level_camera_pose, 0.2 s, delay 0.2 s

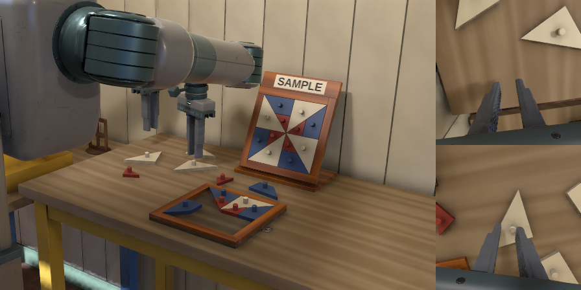R -52 549 1591, 0 100 -1, -59 1 81, 26. L -206 532 1793, 0 100 -1, -56 0 -83, 27. Base. Camera 1423, 1 31 95, 100 -3 0
R487637648500600499441501581026 L449633698500600499444500417027 B500500500

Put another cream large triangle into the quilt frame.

R486638650500600500441500581026 L449633698500600500444500417027
